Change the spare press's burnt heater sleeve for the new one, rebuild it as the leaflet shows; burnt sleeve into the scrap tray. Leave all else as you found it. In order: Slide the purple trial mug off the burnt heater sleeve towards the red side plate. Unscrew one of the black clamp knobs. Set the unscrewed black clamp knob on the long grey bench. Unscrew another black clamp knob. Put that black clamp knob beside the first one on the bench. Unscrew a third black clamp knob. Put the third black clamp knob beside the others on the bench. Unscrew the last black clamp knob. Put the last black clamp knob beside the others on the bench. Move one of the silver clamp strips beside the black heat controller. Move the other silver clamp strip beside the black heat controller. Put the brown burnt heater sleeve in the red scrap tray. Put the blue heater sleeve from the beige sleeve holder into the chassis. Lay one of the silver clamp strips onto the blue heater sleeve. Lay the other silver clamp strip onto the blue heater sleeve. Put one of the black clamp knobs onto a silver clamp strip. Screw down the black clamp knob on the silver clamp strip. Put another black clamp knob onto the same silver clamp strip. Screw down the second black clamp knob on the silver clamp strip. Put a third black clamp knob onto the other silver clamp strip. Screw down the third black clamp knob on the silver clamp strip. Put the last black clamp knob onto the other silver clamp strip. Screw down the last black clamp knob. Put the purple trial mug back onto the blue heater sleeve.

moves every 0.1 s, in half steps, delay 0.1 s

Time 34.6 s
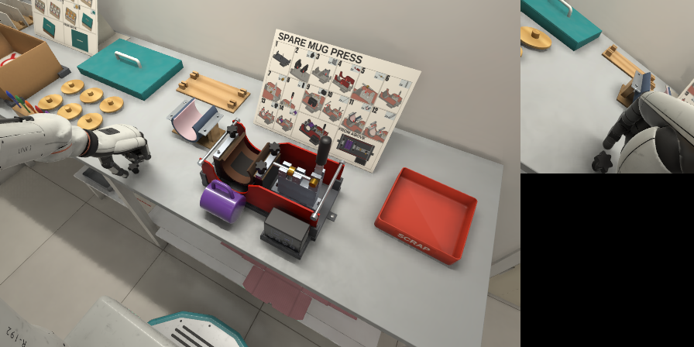C554 R402673385499600500549500587026t521534676i522599678m509563600r486558590l469556582e420549273

hold
Rm500500503
Rm500500503r500499501
Rr500499501
R500482498m500500502r500499501
R502454498t500499500
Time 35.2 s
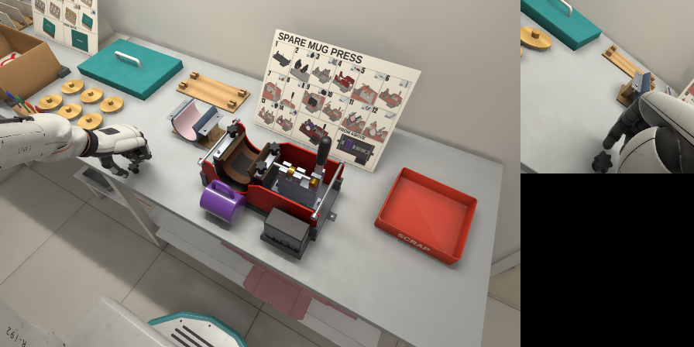C554 R402673385500600500549500587026t521534676i522599678m509562604r486558593l470556585e420549273

R514428494t500494500i499506499
R534412486t500488500i499511499
R554414476t500488500i499512500
R572422468i500508500
R580428466
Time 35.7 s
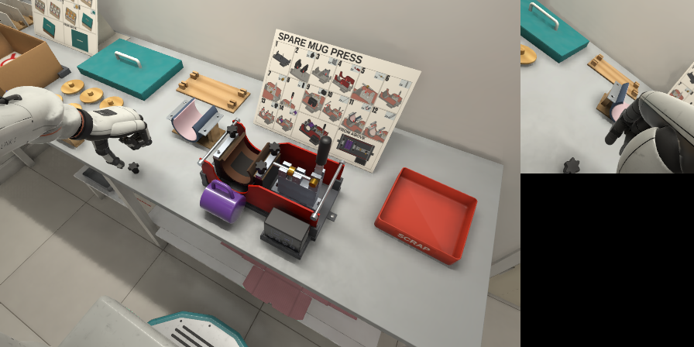C554 R410653381499600501549500587043t521523676i521611678m509562605r486557593l470556585e425546261

R582430466
R586438474
R596448486
R602466502
R606482518
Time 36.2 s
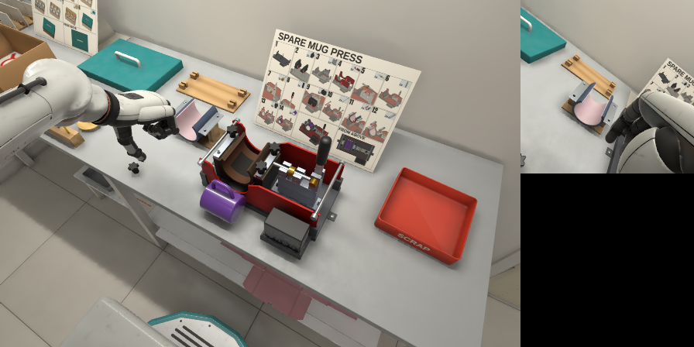C554 R434637375499600501549500587045t521521676i521612678m509562605r486557593l470556585e430544245

R606496530
R604502536
R606502536
R608502536
R596504532
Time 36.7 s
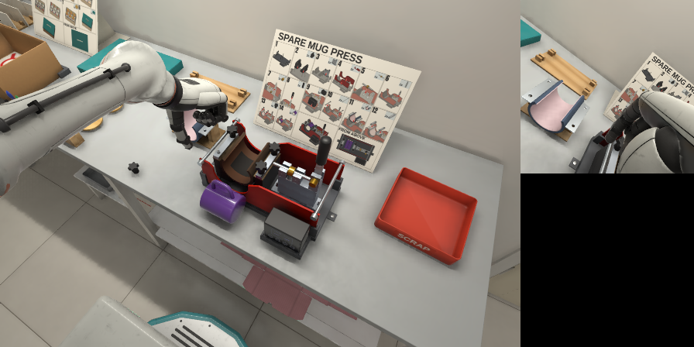C554 R462636384499600499549501587045t521521676i521612678m509562605r486557593l470556585e432545253

R574504526
R548500516
hold
hold
R498500498
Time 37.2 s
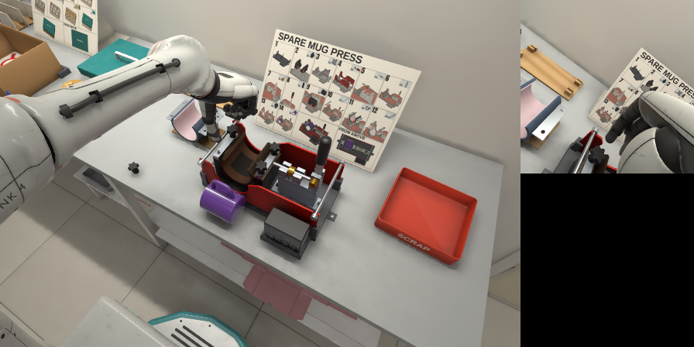C554 R477637389499600499549501587045t521521676i521612678m509562605r486557593l470556585e436546262

hold
hold
hold
hold
R500512498
R502526498
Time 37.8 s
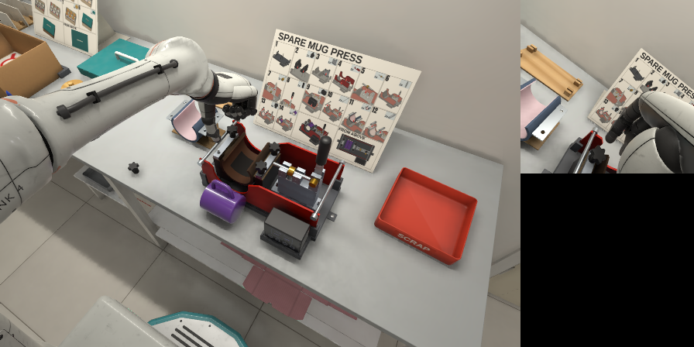C554 R476637389500600500549500587045t521521676i521612678m509562605r486557593l470556585e435546262

R502532498
R500528498
R494518490
R488504482
R472496484
